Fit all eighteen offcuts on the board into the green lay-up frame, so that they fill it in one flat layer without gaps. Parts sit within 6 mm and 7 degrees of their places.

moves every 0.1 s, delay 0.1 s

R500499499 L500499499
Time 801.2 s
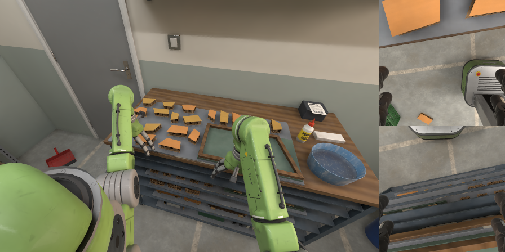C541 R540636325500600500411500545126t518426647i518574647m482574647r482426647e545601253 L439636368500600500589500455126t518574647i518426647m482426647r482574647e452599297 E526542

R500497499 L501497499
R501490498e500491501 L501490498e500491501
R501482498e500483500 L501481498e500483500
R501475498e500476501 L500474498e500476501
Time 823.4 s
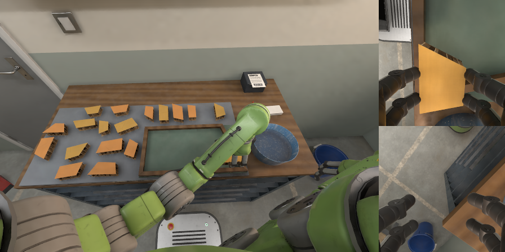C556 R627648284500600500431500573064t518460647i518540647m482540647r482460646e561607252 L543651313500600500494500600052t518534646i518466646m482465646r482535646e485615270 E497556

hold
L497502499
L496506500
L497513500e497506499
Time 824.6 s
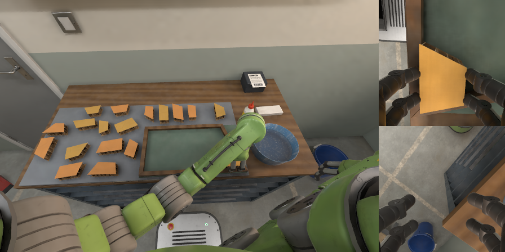C556 R627648284500600500431500573064t518460647i518540647m482540647r482460646e561607252 L544660313500600500493500600054t518536647i518466647m482465647r482536647e484619268 E497556

L500501498t500501500i500498500m500498500r500501500
Lt500502500i500497500m500497500r500501500
Lt500504500i500495500m500496500r500504500
Lt500504500r500504500
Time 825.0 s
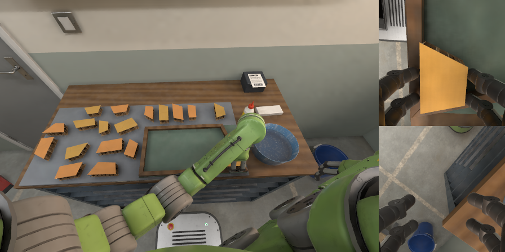C556 R627648284500600500431500573064t518460647i518540647m482540647r482460646e561607252 L544661312500600500493500600060t518539647i518463647m482462647r482539647e484620268 E497556

Lt500502500
Lr500501500
Li500499500m500499500r500499500
Lr500499500
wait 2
L499493499
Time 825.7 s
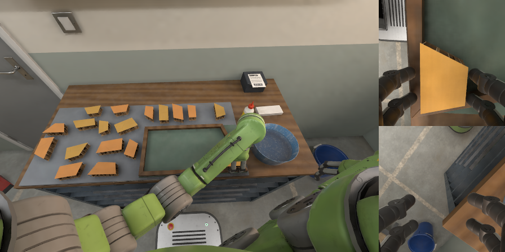C556 R627648284500600500431500573064t518460647i518540647m482540647r482460646e561607252 L544661312500600500493500600065t518541647i518460647m482460647r482541647e484620268 E497556

L499487499t500497500i500503500m500503500r500497500
L497484499i500504500m500504500r500496500
L494485500500498500500t500493499i500510499m500510499r500491499
L484490504500492500500t500499500i500502500m500502500r500498500
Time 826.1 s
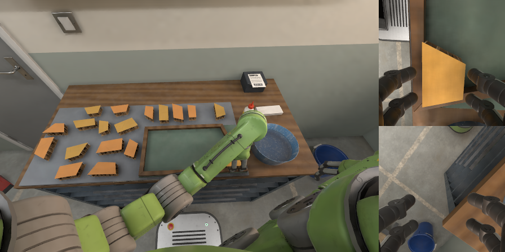C556 R627648284500600500431500573064t518460647i518540647m482540647r482460646e561607252 L543656312500600500493500600060t518538647i518462647m482462647r482538647e484617268 E497556

L473496507500486500500i500499500m500499500
L458499511500478500500
L446499514500473500500
L439500516499469500500r500501500
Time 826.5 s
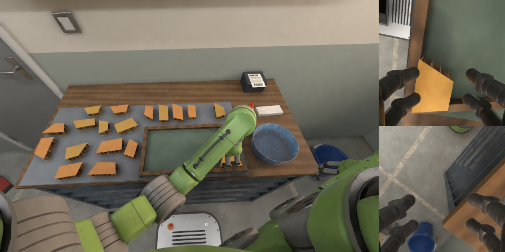C556 R627648284499600500431500573064t518460647i518540647m482540647r482460646e561607252 L533654316500600501474500597057t518537647i518464646m482464646r482536647e477617267 E497556

L437500517499467501500
L436500517500467501500
L436500517500467501500
L435500517500466501500
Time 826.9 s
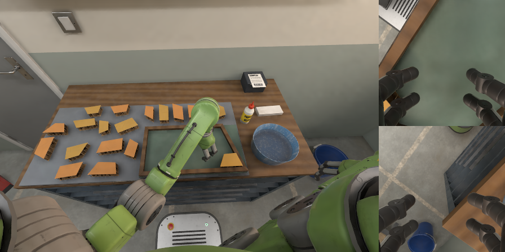C556 R627648284499600500431500573064t518460647i518540647m482540647r482460646e562607252 L504654324501600500429500571058t518537647i518463646m482463646r482537647e462616263 E497556

L435500518500466501500
L435500518500467501500
L435500518500467501500
L435500517500467501500
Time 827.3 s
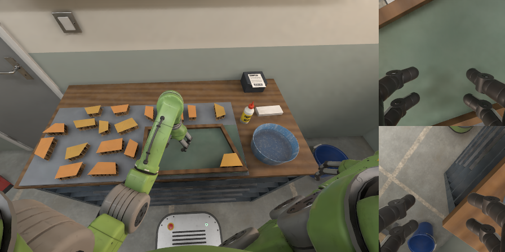C556 R627648284499600500431500573064t518460647i518540647m482540647r482460646e562607252 L481654331501600500406501535058t518537647i518463646m482463646r482537647e455615262 E497556

L435499517500466501500
L435499517500466501500
L435499518501467501500
L435500518501467501500
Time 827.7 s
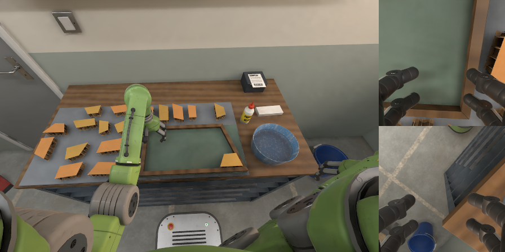C556 R628648284500600500431500573064t518460647i518540647m482540647r482460646e562607252 L451654340501600499402501482058t518537647i518463646m482463646r482537647e448612267 E497556

Re500501500 L435500518500467501500e482487518
L434499518500466501500e479487521
L435499518501466501500
L435500517501467501500
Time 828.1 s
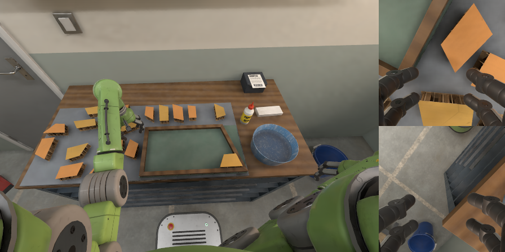C556 R628649284500600500431500573064t518460647i518540647m482540647r482460646e562609252 L428655346501600499418500443058t518537647i518463646m482463646r482537647e441609273 E497556

L435498518501467502500
L435499518501466501500
L435499518501466501500
L435499518501467501500
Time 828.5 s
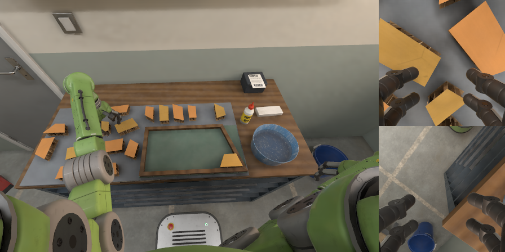C556 R628649284500600500431500573064t518460647i518540647m482540647r482460646e562609252 L398655355501600499460500408058t518537647i518463646m482463646r482537647e426602287 E497556

L437498517501468502500e464481527
Re500500500 L443498515501470502500e466484525
L451498513501474502500
L465499510502482501500
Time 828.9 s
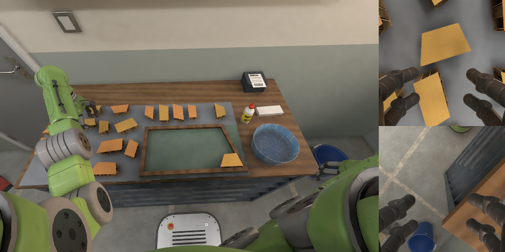C556 R628647284500600500431500573064t518460647i518540647m482540647r482460646e562607251 L374654362501600499504499400058t518537647i518463646m482463646r482537647e412592298 E497556

L479502506502489501500
L490504502501495501500
L497504500
L500503500
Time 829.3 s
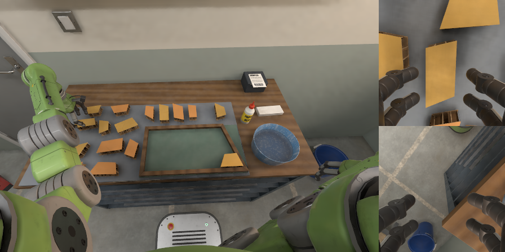C556 R628647284500600500431500573064t518460647i518540647m482540647r482460646e562607251 L366656364501600499518499402058t518537647i518463646m482463646r482537647e408590300 E497556

hold
hold
hold
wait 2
L501499499
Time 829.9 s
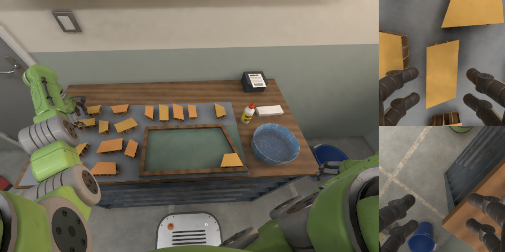C556 R628647284500600500431500573064t518460647i518540647m482540647r482460646e562607251 L365657365500600500518500402058t518537647i518463646m482463646r482537647e408590300 E497556

L502499499
hold
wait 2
L501503499
L501507499
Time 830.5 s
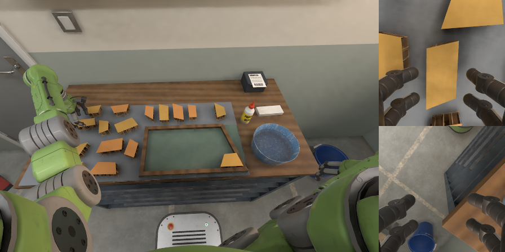C556 R628647284500600500431500573064t518460647i518540647m482540647r482460646e562607251 L366657365500600500518500402058t518537647i518463646m482463646r482537647e408590300 E497556

L501512499
L501513500t500497500i500503500m500503500r500497500
L501511499t500498500
L500507499t500494499i500509499m500509499r500491499
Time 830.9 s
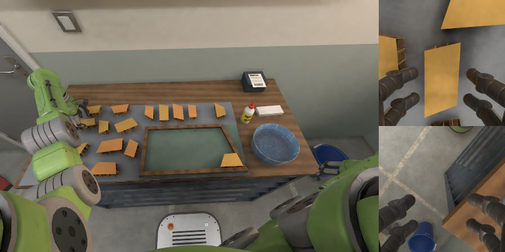C556 R628647284500600500431500573064t518460647i518540647m482540647r482460646e562607251 L366662365501600500518500402056t518536647i518464646m482464646r482536647e408592301 E497556

Lt500499500i500501500m500501500r500499500
L500500499t500495499i500505499m500505499r500494499
Lt500500501i500498501m500498501r500502501
Lt500496501i500504501m500504501r500495501
L501499499t500496501i500504501m500499501r500500501
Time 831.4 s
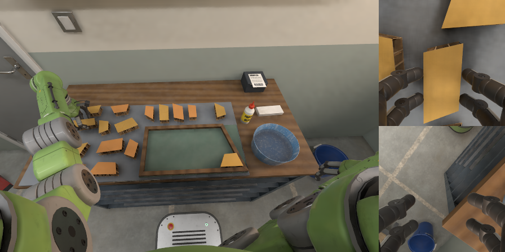C556 R628647284500600500431500573064t518460647i518540647m482540647r482460646e562607251 L366663365500600500518500402047t518532646i518469646m482468646r482532647e408593301 E497556

Lt500495500i500505500
Lt500498499i500502499m500503499r500497499
Lt500495498i500508498m500509498r500491498
Lt500491498i500513497m500514497r500486497
Lt500489497i500515496m500515497r500485496
Lm500514497
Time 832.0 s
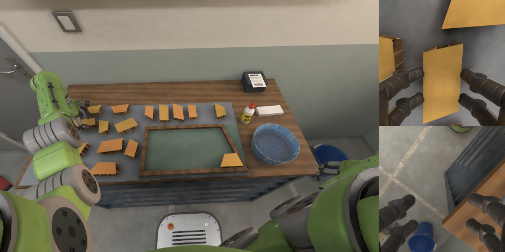C556 R628647284500600500431500573064t518460647i518540647m482540647r482460646e562607251 L366663365500600500518500402041t518528646i518471646m482470646r482529647e408593301 E497556

hold
Lt500491498
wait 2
L501493499
L501485499
L501473499
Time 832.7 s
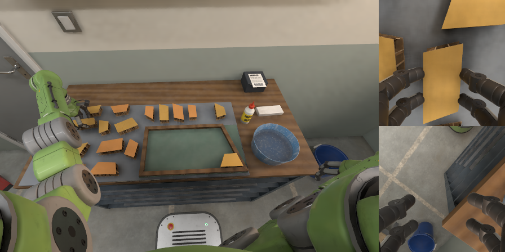C556 R628647284500600500431500573064t518460647i518540647m482540647r482460646e562607251 L366661365500600500518500402041t518528646i518471646m482470646r482529647e408592300 E497556

L502466498
L509471498500501500500
L518484497
L532494496
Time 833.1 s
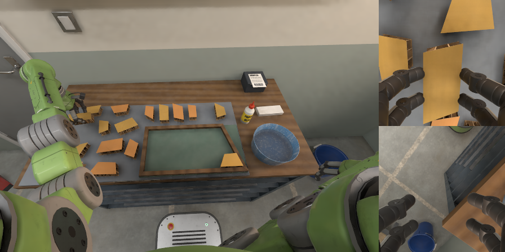C556 R628647284500600500431500573064t518460647i518540647m482540647r482460646e562607251 L370650365500600501517501401041t518528646i518471646m482470646r482529647e411589299 E497556

L546498495e527515489
L557500494499501500500e533518486
L563500494499502500500
L566500494
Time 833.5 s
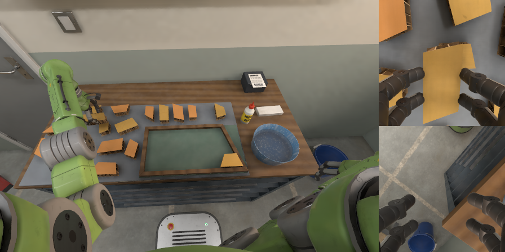C556 R628648284500600500431500573064t518460647i518540647m482540647r482460646e562608251 L391650363499600501515501401041t518528646i518471646m482470646r482529647e424596292 E497556

L567500494500501499500
L566500494500501499500
L566501494499502499500
L566500494
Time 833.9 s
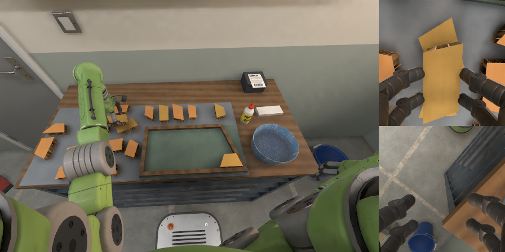C556 R628648284500600500431500573064t518460647i518540647m482540647r482460646e562608252 L419650360499600501513501401041t518528646i518471646m482470646r482529647e437598285 E497556

L566500494499501499500
L566500494499501499500
L566501494e523501494
L566500494500502499500e522503496
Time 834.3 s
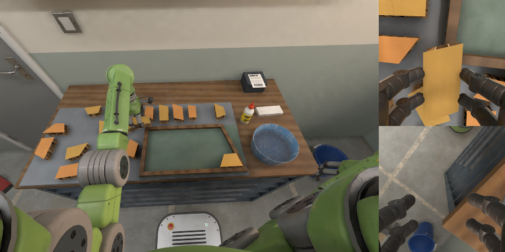C556 R628648284500600500431500573064t518460647i518540647m482540647r482460646e562608252 L446650358499600500512500401041t518528646i518471646m482470646r482529647e447598281 E497556

L566500494e522505499
L565499494e522502501
L565500494500501499500e523498503
L565500494500502499500e524495504
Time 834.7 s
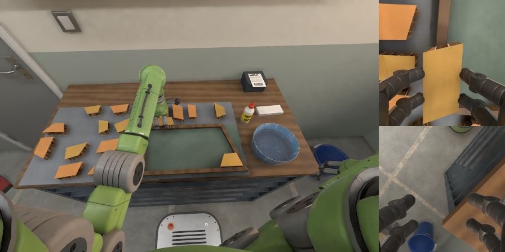C556 R628647284500600500431500573064t518460647i518540647m482540647r482460646e562607252 L474650355499600500510500401041t518528646i518471646m482470646r482529647e457598281 E497556

L565500493e525495506
L565499493500501499500e527494508
L565499494e528493509
L563499494500502498500e529492510
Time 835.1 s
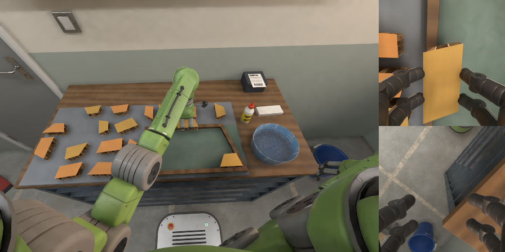C556 R627648284500600500431500573064t518460647i518540647m482540647r482460646e562608252 L501650353499600500508500400041t518528646i518471646m482470646r482529647e469596284 E497556

Re500499500 L560499494e530496511
L550499495e527499510
L539499496501501499500e522498507
L523499497e514497504
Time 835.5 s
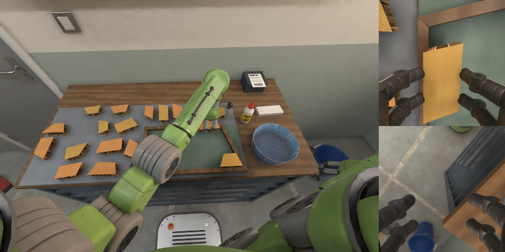C556 R627647284500600500431500573064t518460647i518540647m482540647r482460646e561607251 L523650351499600500506500400041t518528646i518471646m482470646r482529647e479594287 E497556

L511499498e507498503
L503499499e503500502
Le501500501
hold
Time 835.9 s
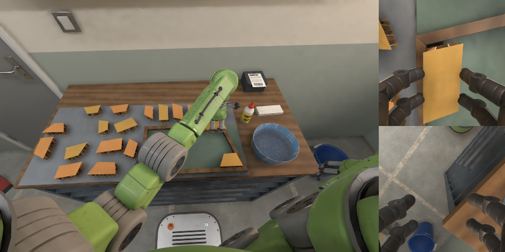C556 R627647284500600500431500573064t518460647i518540647m482540647r482460646e561607251 L526650351500600500506500400041t518528646i518471646m482470646r482529647e481593288 E497556

hold
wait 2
L498499499
L497500499
hold
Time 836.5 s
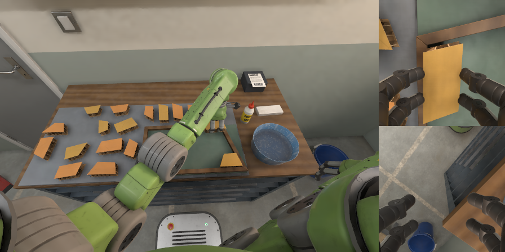C556 R627647284500600500431500573064t518460647i518540647m482540647r482460646e561607251 L526650351500600500506500400041t518528646i518471646m482470646r482529647e481593288 E497556

hold
hold
L499502498
L499506498
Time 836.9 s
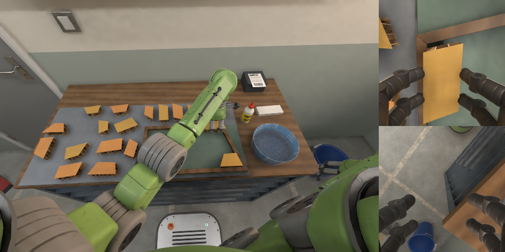C556 R627647284500600500431500573064t518460647i518540647m482540647r482460646e561607251 L526650351500600500506500400041t518528646i518471646m482470646r482529647e481593288 E497556

L498513498
L498518498
L499519499500499500500
L501516501
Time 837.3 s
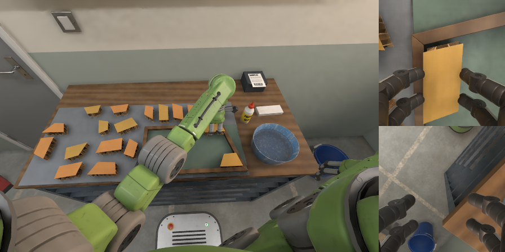C556 R627647284500600500431500573064t518460647i518540647m482540647r482460646e561607252 L526656350500600500506500400041t518528646i518471646m482470646r482529647e481596287 E497556

L502509503
L502504503t500493498i500511497m500511498r500490498
L501501502t500498499i500504499m500504499r500496499
Lt500501500i500499500m500499500r500501500
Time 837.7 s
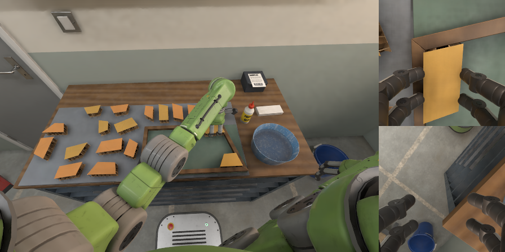C556 R627647284500600500431500573064t518460647i518540647m482540647r482460646e561607252 L527660352500600500507500400042t518529646i518472646m482471646r482530647e482597289 E497556

Li500498500m500498500
Lt500501500i500498500m500498500r500501500
Lt500502500i500497500m500497500r500502500
L499500499t500505500i500495500m500495500r500504500
Lm500497500r500504500
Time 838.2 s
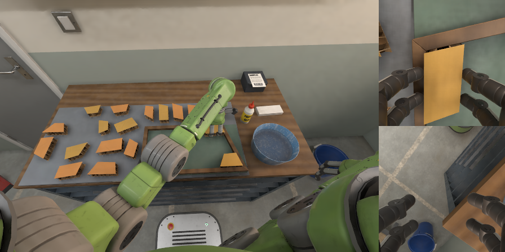C556 R627647284500600500431500573064t518460647i518540647m482540647r482460646e561607252 L527660352500600500507500400047t518532647i518469646m482468646r482532647e482597289 E497556

Lm500498500
Lr500501500
hold
hold
L499493499
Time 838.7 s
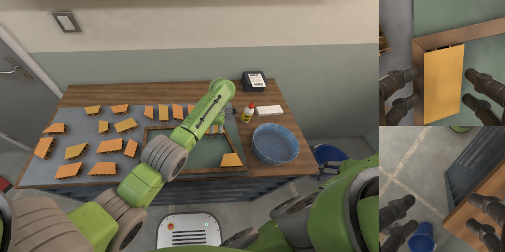C556 R627647284500600500431500573064t518460647i518540647m482540647r482460646e561607252 L527660352500600500507500400054t518536647i518465646m482465646r482535647e482597289 E497556

L499487499t500499500i500501500m500501500r500499500
L498484500500502500500i500500501
L497485502500505500500
L492490507500512500500
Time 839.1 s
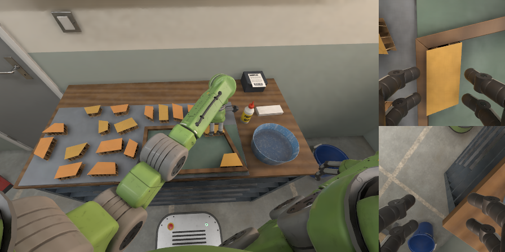C556 R627647284500600500431500573064t518460647i518540647m482540647r482460646e561607252 L526655352500600500503500400054t518535647i518465647m482466646r482535647e482595289 E497556

L488496514500521500500
L482499521500531500500i500500499
Re501499500 L477499527500540500500e494504519
Re501498500 L474499530500545500500e493504522
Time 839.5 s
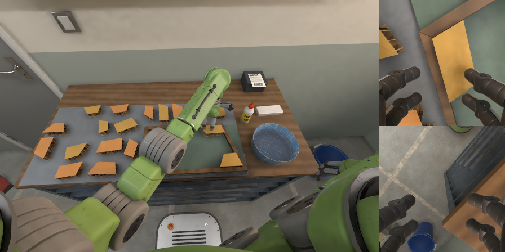C556 R627647284500600500431500573064t518460647i518540647m482540647r482460646e561607252 L520654361500600500462500407053t518535647i518465646m482466646r482535647e480595295 E497556

L474499531500547500500
L474499531501547500500
L474499531501547500500
L476499528501543500500
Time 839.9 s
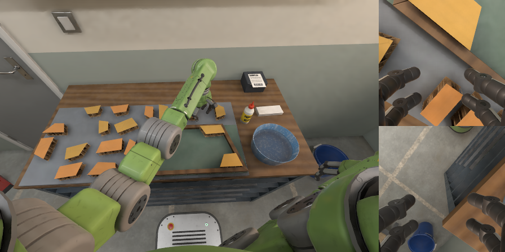C556 R627648284500600500431500573064t518460647i518540647m482540647r482460646e561607251 L509654375500600499412499452054t518535647i518465646m482466646r482535647e477594305 E497556

L479498524501537500500
L485500517501527500500
L491502510501517500500
L495505504501508500500
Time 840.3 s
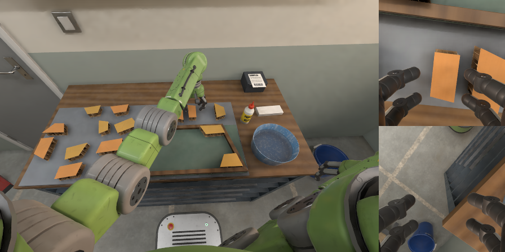C556 R627648284500600500431500573064t518460647i518540647m482540647r482460646e561607251 L503655383499600499400499491054t518535647i518465646m482466646r482535647e475591311 E497556

L498505500
L499504498
hold
hold
